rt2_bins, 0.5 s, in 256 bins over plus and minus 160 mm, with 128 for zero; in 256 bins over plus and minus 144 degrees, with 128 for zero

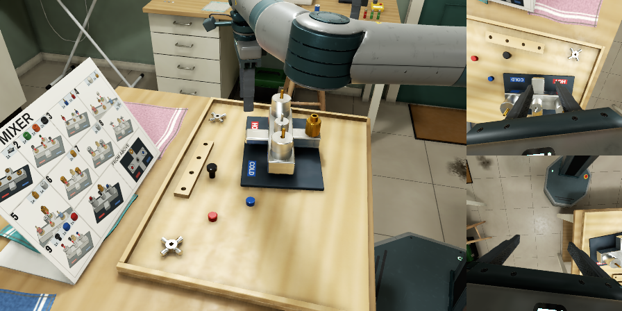R 476 -215 264, 0 0 -100, 0 100 0, 128. L 646 240 154, -1 0 -100, 52 -85 -1, 59. Base. Camera 300 1063 687, 33 -71 -63, -91 -42 0

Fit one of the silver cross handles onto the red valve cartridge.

0 128 128 128 128 128 128 0 204 83 75 128 128 116 132 128 128 128
